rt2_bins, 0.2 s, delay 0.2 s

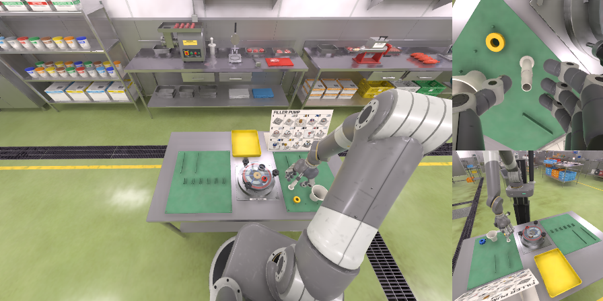R 535 -25 113, 0 0 -100, 41 91 0, 43, tips 0 -36 176, 30 31 178, 0 30 178, -30 31 178. Base. Camera 7 187 911, 55 25 -80, 41 -91 0

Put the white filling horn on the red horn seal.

0 128 128 120 128 128 128 192 128 126 128 128 129 128 128 128 128 128 128 128 128 128 128
